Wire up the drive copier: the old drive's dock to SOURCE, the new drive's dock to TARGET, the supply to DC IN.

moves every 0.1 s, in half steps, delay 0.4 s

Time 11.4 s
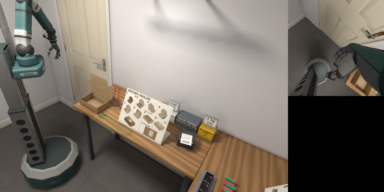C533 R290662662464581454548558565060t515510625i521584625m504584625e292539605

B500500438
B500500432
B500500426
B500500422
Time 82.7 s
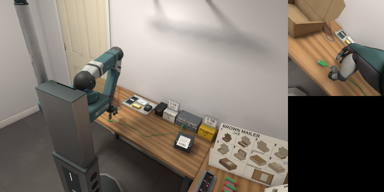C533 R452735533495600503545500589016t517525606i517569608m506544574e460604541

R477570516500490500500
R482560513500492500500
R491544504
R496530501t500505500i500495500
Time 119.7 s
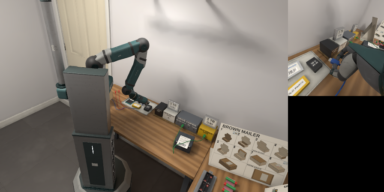C533 R516717557514588546596500470005t518533606i518561607m506545563e504588547

R570514430498520501500
R570514430498518501500
R567512432499516498500
R551510444499512498500
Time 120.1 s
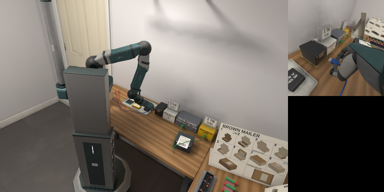C533 R530720543521588543589500455005t518533606i518561607m506545563e507589534

R535508460500508500500
R520504476500506500500
R509502489t501507497i501492496
R503500493t501504499i501495498
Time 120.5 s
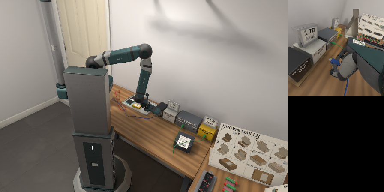C533 R544723530526588540583500445005t518533606i518561607m506545563e508590523

hold
hold
hold
hold
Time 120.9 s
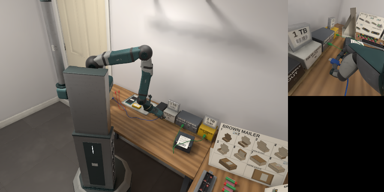C533 R547724526527588539581500442005t518533606i518561607m506545563e508591520

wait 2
R495456514500496500500
R492414526500494500500
R490390534500492500500t500505498
R489392535500492500500t500506498i501494497
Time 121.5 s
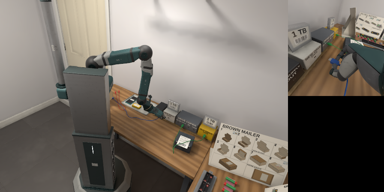C533 R547724526528588539581500442005t518533606i518561607m506545563e508591519

R490392537500490500500t500507497i501493496
R489394540500490500500t501508497i502492496
R487396547501488502500t501509496i502491495
R485398551501488502500t501510495i502490495
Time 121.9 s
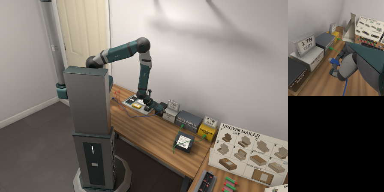C533 R546710530527588540583500445005t518533606i518561607m506545563e503578522

R485400555500486500500
R485402558500486500500
R484404563500484500500
R482406567501484502500
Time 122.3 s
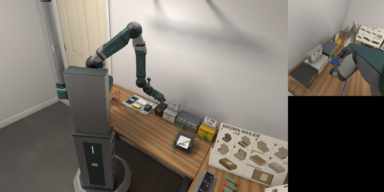C533 R544688537524588541587500450005t518533606i519561607m506545563e488557526

R480410571501482502500
R477412571500482500500
R475414575500480500500
R472416577501480502500
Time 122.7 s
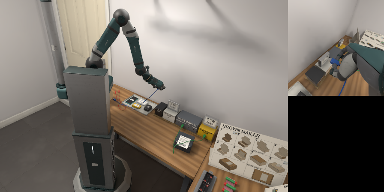C533 R540668548520588543591500459005t518533606i519561607m506545563e468543530

R469420579501480502500
R465422582500478500500
R462428584500478500500
R458430585501478502500
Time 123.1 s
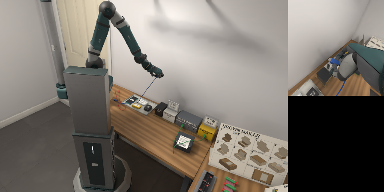C533 R536650562514588545596500471005t518533606i519561607m506545563e449535530

R454432587501476502500
R451436590500476500500
R448438589502474499500
R444440587500476500500
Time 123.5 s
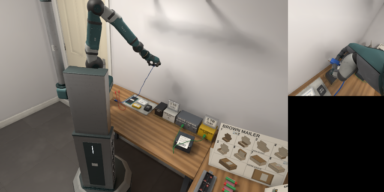C533 R528634577507588547599500485005t518533606i519561607m506545563e434532527

R438444584501476502500
R434446582501476502500
R431450579500474500500
R430452578500474500500
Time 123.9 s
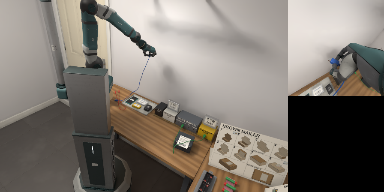C533 R519621593500588547600500501005t518533606i519561607m506545563e426532523

R429456576501476502500
R425458574501476502500
R424458569501476502500
R422456566503476500500
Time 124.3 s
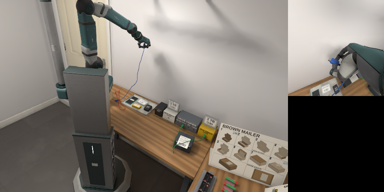C533 R506610608491588546598500518005t518533606i519561607m506545563e423532520

R421456562503476500500
R422458556500478500500
R425458549500478500500
R425458547501480502500
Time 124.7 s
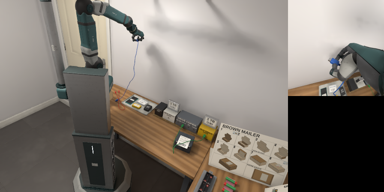C533 R492601621484588544594500535005t518533606i519561607m506545563e422532518

R426458541501482502500
R430456536501482502500
R438450530500484500500
R447442526500486500500
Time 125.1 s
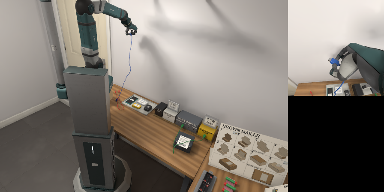C533 R478594631478588542588500547005t518533606i519561607m506545563e423532517

R462434520500490500500
R475430513
R486428508501498502500t502508497i501492496
R492430503t502507497i501493496
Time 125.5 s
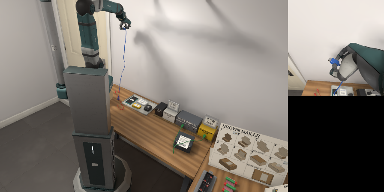C533 R463583638472588538581500559005t518533606i519561607m506545563e424532516

R497442502t501504499i500496498
R498458501
R500500500500500500500
hold
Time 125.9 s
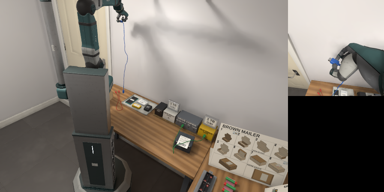C533 R458569641470588537578500563005t518533606i518561607m506545563e425532517

hold
R501498502
hold
R500504500500500500500
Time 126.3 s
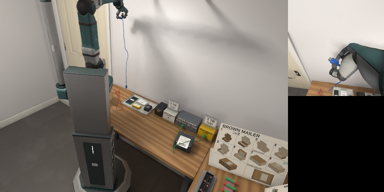C533 R457565641470588537578500563005t519533607i518561607m506545563e425532518

R500510500
R498518501
R500516500
R500510500
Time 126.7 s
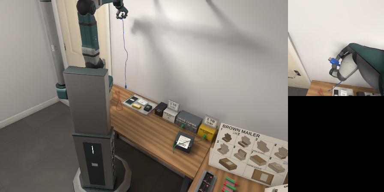C533 R457565640470588537578501563005t519533607i518561607m506546563e425532518

hold
hold
hold
hold
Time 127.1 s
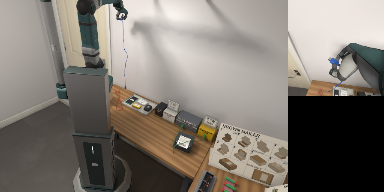C533 R457567641470588537578501563005t519533607i518561607m506546563e425532517

hold
hold
R500500500
hold
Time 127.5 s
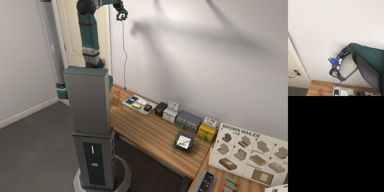C533 R457568641470588537578501563005t519533607i518561607m506546563e425532517

hold
hold
hold
hold
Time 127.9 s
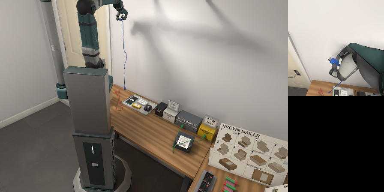C533 R457568641470588537578501563005t519533607i518561607m506546563e425532517

hold
hold
hold
Rt500505498
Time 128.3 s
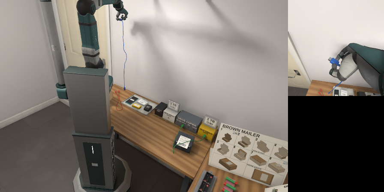C533 R457568641470588537578501563005t519533607i518561607m506546563e425532517

hold
hold
hold
hold
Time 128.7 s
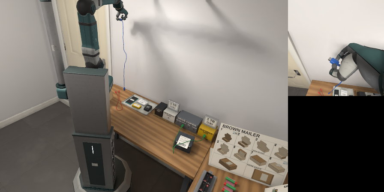C533 R457568641470588537578501563005t519533607i518561607m506545563e425532517

hold
hold
hold
hold
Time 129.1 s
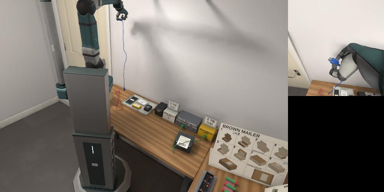C533 R457568641470588537578501563005t518533607i518561607m506546563e425532517

hold
hold
hold
hold
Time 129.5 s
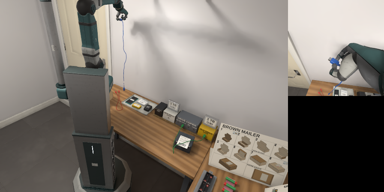C533 R457568641470588537578501563005t518533607i518561607m506546563e425532517

hold
hold
hold
hold
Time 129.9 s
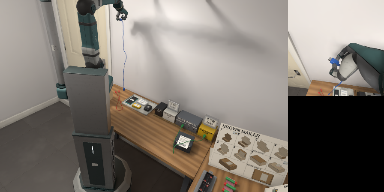C533 R457568641470588537578501563005t518533607i518561607m506545563e425532517

hold
hold
hold
hold
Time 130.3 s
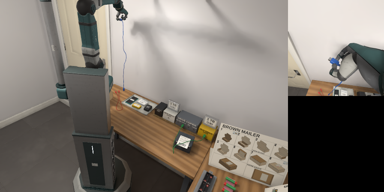C533 R457568641470588537578501563005t518533607i518561607m506546563e425532517

hold
hold
hold
hold
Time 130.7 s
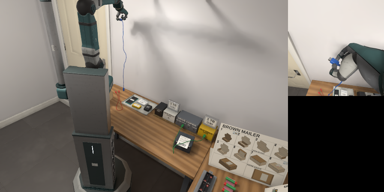C533 R457568641470588537578501563005t518533607i518561607m506545563e425532517

B496500495
B484500482
Rt499505497 B467501465
R502496489 B454502454
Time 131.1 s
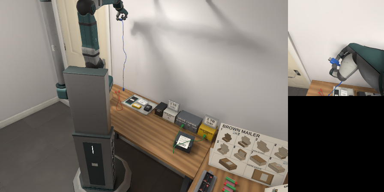C533 R457568641470588537578501563005t518533607i518561607m506545563e425532517

B449502449
R499498496 B452501451
B462501461
B478500477
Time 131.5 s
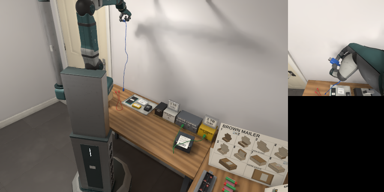C533 R467569630473588538582501557005t518533606i518561607m506546563e425532511

hold
R500502507t501505498i501495498
hold
hold
